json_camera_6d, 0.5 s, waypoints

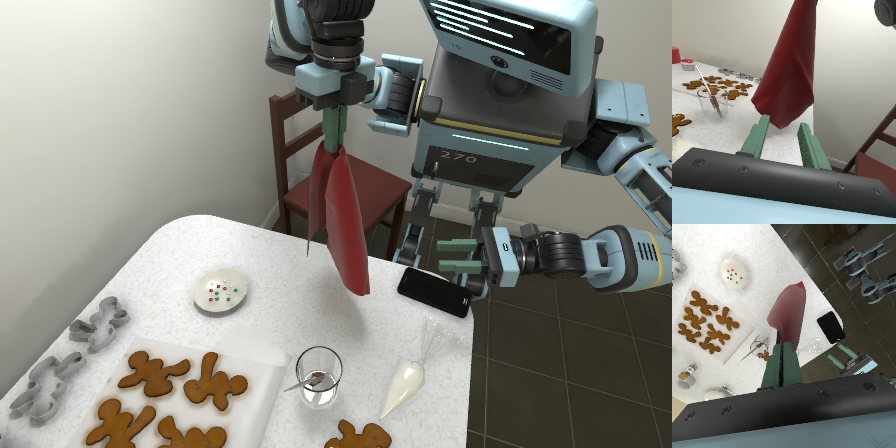R -3 -128 602, -4 77 64, 74 -41 54, 2. L 207 61 732, -99 0 16, 11 -68 72, 40. Camera 722, 4 -71 -70
{"right": {"position": [-0.003, -0.128, 0.602], "rotation": [-0.676, -0.492, 0.549, 0.736, -0.411, 0.538], "gripper": 0.002}, "left": {"position": [0.207, 0.061, 0.732], "rotation": [-0.111, -0.732, -0.672, 0.112, -0.681, 0.724], "gripper": 0.040}}

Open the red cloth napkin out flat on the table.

{"right": {"position": [0.002, -0.126, 0.600], "rotation": [-0.661, -0.499, 0.560, 0.750, -0.405, 0.524], "gripper": 0.003}, "left": {"position": [0.205, 0.061, 0.732], "rotation": [-0.110, -0.730, -0.675, 0.106, -0.684, 0.722], "gripper": 0.040}}
